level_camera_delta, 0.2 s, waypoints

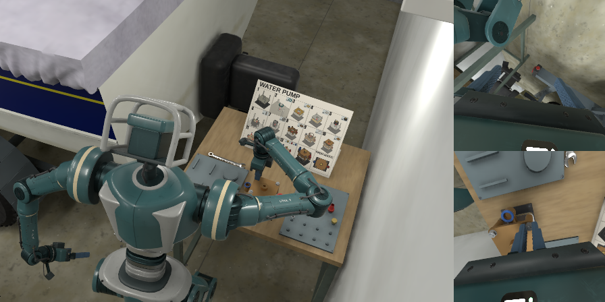R 201 1357 1169, 0 100 -1, 37 1 93, 12. L -521 1726 1025, 61 64 46, -79 46 41, 110. Base. Camera 2283, 4 72 69, 100 -6 0

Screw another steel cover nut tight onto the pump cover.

R499500501501557499488 L500500500 B500500500
